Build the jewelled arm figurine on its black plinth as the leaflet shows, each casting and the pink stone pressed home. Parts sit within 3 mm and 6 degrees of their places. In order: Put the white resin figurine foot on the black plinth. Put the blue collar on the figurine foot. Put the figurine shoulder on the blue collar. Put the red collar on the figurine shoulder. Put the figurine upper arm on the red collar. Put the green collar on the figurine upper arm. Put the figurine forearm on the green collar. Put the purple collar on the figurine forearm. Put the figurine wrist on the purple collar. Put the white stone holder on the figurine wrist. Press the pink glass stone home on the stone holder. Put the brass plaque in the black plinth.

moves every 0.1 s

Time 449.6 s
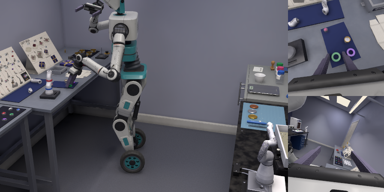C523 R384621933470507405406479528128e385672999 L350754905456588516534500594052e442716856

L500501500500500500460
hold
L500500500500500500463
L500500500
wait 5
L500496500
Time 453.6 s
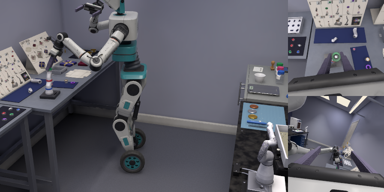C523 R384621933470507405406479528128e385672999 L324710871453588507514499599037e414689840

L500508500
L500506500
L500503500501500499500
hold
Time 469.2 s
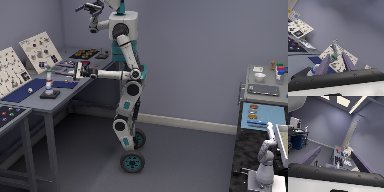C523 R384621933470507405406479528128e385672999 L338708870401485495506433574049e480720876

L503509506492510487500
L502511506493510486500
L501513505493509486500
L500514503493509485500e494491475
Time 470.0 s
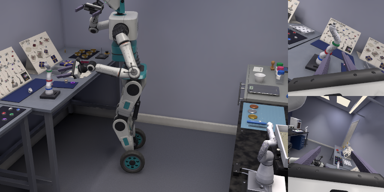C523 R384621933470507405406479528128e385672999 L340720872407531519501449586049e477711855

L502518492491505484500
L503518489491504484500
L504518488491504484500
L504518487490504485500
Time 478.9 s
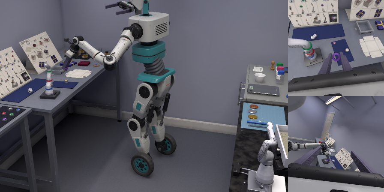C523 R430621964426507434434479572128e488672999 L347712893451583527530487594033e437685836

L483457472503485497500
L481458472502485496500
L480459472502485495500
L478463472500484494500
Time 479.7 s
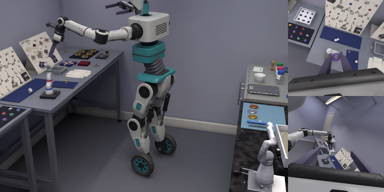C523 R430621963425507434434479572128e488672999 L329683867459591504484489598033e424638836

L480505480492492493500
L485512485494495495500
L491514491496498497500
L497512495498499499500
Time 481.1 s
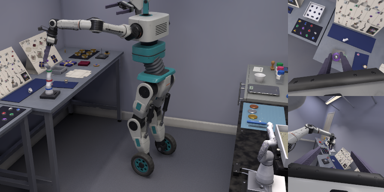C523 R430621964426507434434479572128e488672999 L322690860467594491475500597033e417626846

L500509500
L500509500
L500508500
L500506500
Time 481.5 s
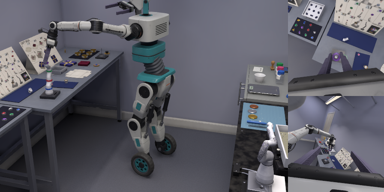C523 R430621964426507434434479572128e488672999 L322694860467594491475500597033e417627845

hold
hold
hold
L500501500500500500511
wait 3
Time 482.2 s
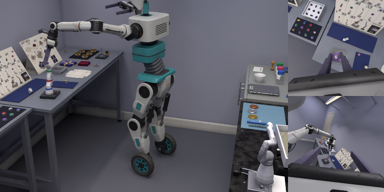C523 R430621964426507434434479572128e488672999 L322694860467594491475500597033e417627845

hold
hold
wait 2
L500497500
L501493500
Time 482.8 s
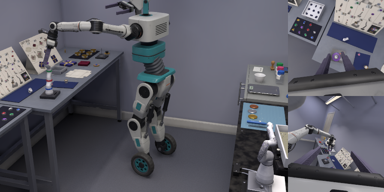C523 R430621964426507434434479572128e488672999 L322694860467594491475500597044e417627845

L503487501500501500500
L504482501500503499500
L505481502500504498500
L505483502500504498500
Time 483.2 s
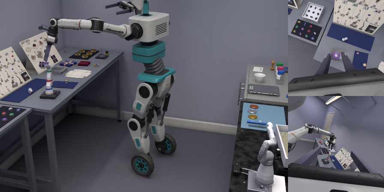C523 R430621964426507434434479572128e488672999 L324687861468594493478500598044e418625845

L504488502500504499500
L503493502500504499500
L502498501500503499500
hold
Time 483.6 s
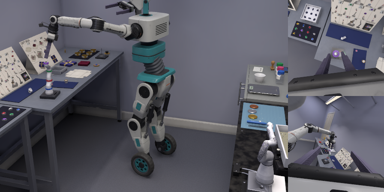C523 R430621964426507434434479572128e488672999 L325684861469595494484500599044e418625845

hold
B501500500
B507500500
B518500501
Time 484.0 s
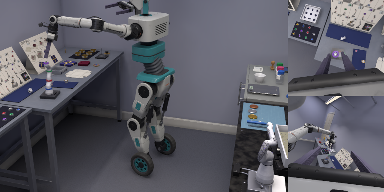C523 R429621964426507434434478572128e487672999 L324684862468595495484500599044e418625845

B531500501
B542500501
B551500501
B558500501
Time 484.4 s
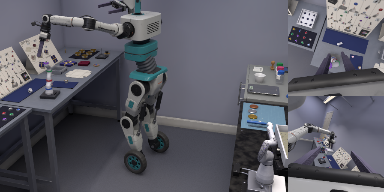C523 R412621974426507433434478572128e472672999 L307684872469595495483500599044e403625854

B562500501
B563500501
B561500501
B558500501
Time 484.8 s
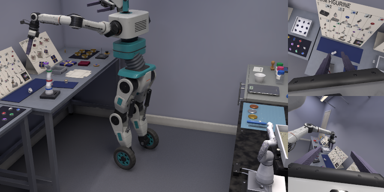C523 R388621989426507433433479571128e448672999 L284684886469595494483500599044e380625868

B551500501
B543500501
B532500501
B520500500
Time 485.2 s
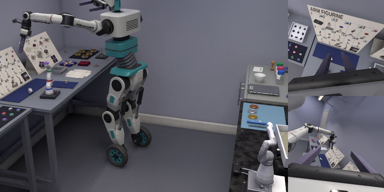C523 R373621998426507433433479571128e431672999 L269684895469595494483501599044e364624878

B508500500
hold
hold
hold
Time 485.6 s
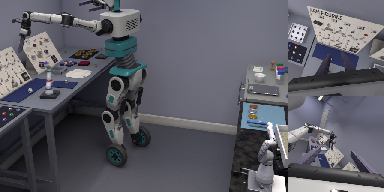C523 R373621998426507433433479571128e430672999 L269684895469595494483500599044e362625879

hold
hold
hold
L501503499500502500495
L502507498499504499500
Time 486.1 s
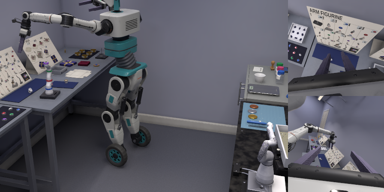C523 R373621998426507433433479571128e430672999 L269684895469595495484500599044e362625879

L504512496498508498500
L506517494497511498500
L507522492497514498500
L508525492497516497500
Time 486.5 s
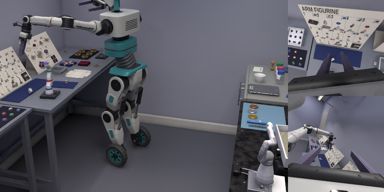C523 R373621998426507433433479571128e430672999 L271691892471596496500504600039e363629876

L508526491497517497500
L508526491497517497500
L508526492497517497500
L508526492497517498500
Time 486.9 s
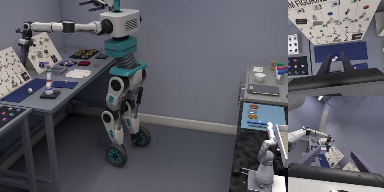C523 R373621998426507433433479571128e430672999 L275703889474597498526508596039e365636873

L508526491497517498500
L508526491497517497500
L508525491497517498500
L509526491497517498500
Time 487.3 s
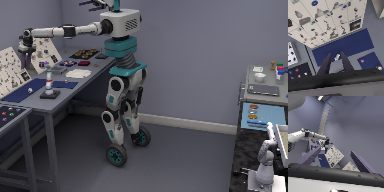C523 R373621998426507433433479571128e430672999 L278714885478597500551511586039e367643870

L509526492498517498500
L508525491498517498500
L508525491498517498500
L508526491498517498500
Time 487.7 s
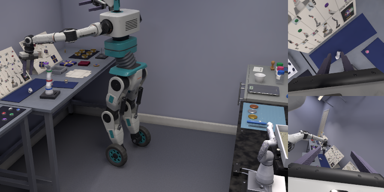C523 R373621998426507433433479571128e430672999 L282726881481598503571512569039e368649868

L508526492498517498500
L508525491498517498500
L507522492499515499500
L506519493499513499500
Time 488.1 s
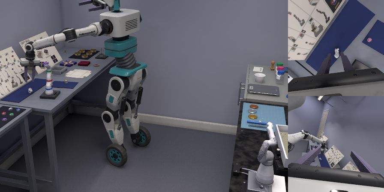C523 R373621998426507433433479571128e430672999 L286737877485599505587511549039e368648869

L504513495499509499500
L502508498500506500500
hold
hold
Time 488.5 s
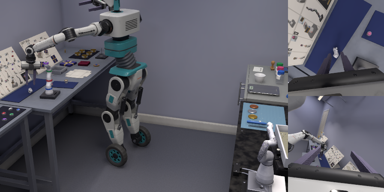C523 R373621998426507433433479571128e430672999 L287741876486599506591511540039e367647870

hold
L500500500
hold
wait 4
L501500500
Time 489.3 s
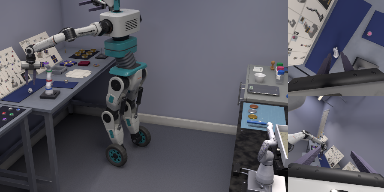C523 R373621998426507433433479571128e430672999 L287741876486599506591511540039e366647870

hold
hold
hold
L500504500
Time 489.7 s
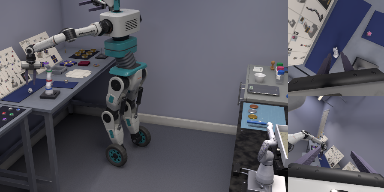C523 R373621998426507433433479571128e430672999 L287741876486599506591511540039e367647870

L499508500
L497513500
L496518501500500499500
L497519502
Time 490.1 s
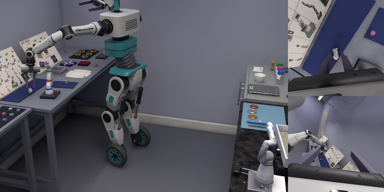C523 R373621998426507433433479571128e430672999 L286748876487599506591510540039e361644874

L497517502
L498513501
L498510500
L499507500
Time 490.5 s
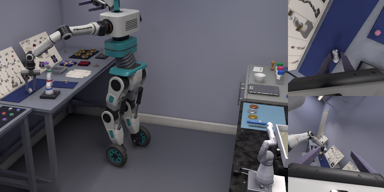C523 R373621998426507433433479571128e430672999 L285753877487599506591510540039e357645878

L499505500e496499505
hold
hold
hold
hold
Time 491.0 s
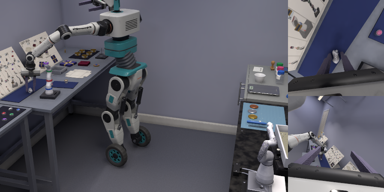C523 R373621998426507433433479571128e430672999 L285754877487599506591510540039e356645880

L500500500499500500461
hold
hold
hold
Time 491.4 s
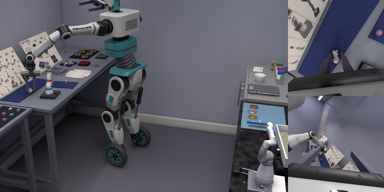C523 R373621998426507433433479571128e430672999 L285754877487599505591510540025e356645880

hold
hold
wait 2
L500496500
L500491501501500500500
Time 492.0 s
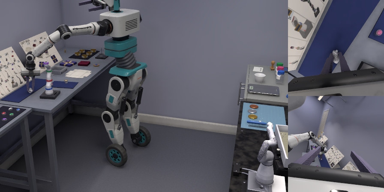C523 R373621998426507433433479571128e430672999 L285753877486599505591511540023e356644880

L499484505502499501500
L498478511503498501500
L496472520506496502500
L495469527508495504500
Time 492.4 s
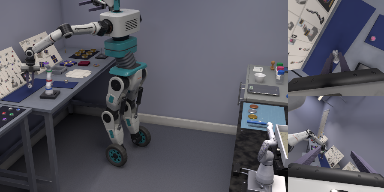C523 R373621998426507433433479571128e430672999 L284744882484598510590511543023e361642875

L495471533511494505500e515492488
L494473536513493506500e509486494
L493471538514492506500
L494471540514491506500
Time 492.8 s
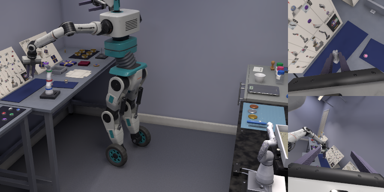C523 R373621998426507433433479571128e429672999 L281732897473593524583510554023e366637871

L495471542515491507500
L495471543515492507500
L495470542515492507500
L496470541515492507500
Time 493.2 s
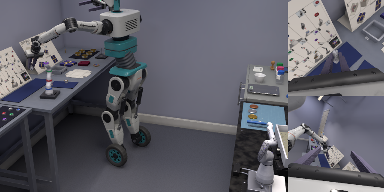C523 R373621998426507433433479571128e429672999 L279719915460583539574505567023e371629870

L497470540515491507500
L497469538515491507500
L498469535516492506500
L498470533516492506500
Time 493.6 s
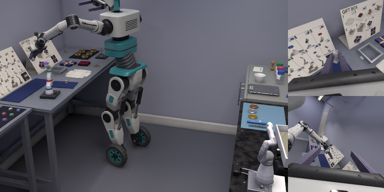C523 R373621998426507433433479571128e429672999 L277705932446567550565496576023e374625869

L498470530515492506500
L499469528515492506500
L500469525516492505500
L500471522516491505500
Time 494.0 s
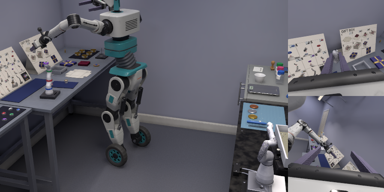C523 R373621998426507433433479571128e429672999 L277692944434550556555482582023e377623869

L500473519515491505500
L501474515515492505500
L501478511515493504500
L501483508513494503500
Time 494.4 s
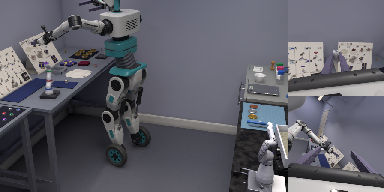C523 R373621998426507433433479571128e429672999 L277681950424532556546467582023e378626867

L501489505509496502500
L501493503506497502500
L500496501503498501500
hold
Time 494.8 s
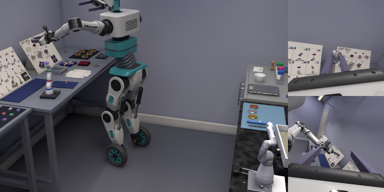C523 R373621998426507433433479571128e429672999 L277677952420525555543460581023e378628866

hold
hold
B499500506
B499500518
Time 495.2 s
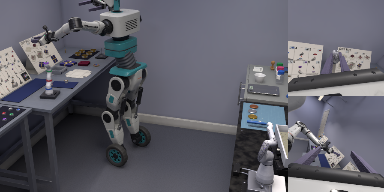C523 R373621997427507432432479570128e429672999 L278677950419525554542460582023e379628865

B500500532
L500500498 B500500545
R499500499 B500500557
L501499499 B500500565
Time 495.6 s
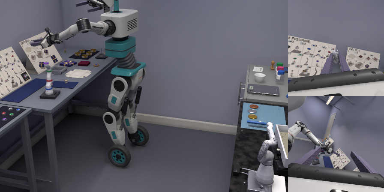C523 R371621984438507422423479560128e414672999 L284677923412525541529460587023e395628856

L501500499 B500500570
B500500571
B500500570
B500500566
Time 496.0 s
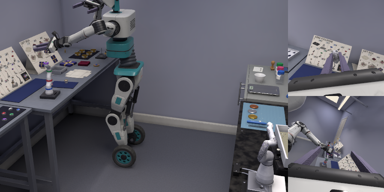C523 R371621966456507410412479542128e391672999 L300677887405525521510460591023e422628846

B500500558
B500500547
B500500535
L499500501 B500500521
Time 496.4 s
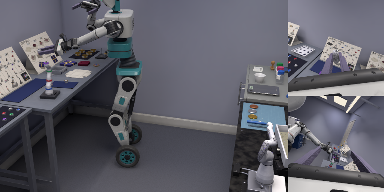C523 R373621954468507405407479529128e377672999 L313677868403525509498460592023e442628842

R500500501
L499500502
hold
hold
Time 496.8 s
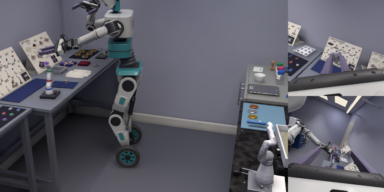C523 R373621955469507405407479529128e376672999 L313677868403525508497460592023e443628842

hold
L502500498502499501500
L504500496504498503500
L506500493507497505500
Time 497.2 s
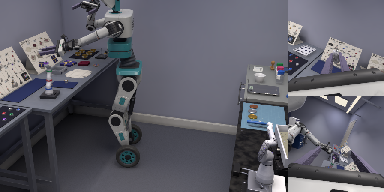C523 R373621954469507405407479529128e376672999 L314677866403521507497456590023e444630842

L509501490510495506500
L511502488512494508500
L513502487513494510500
L512504487513495509500
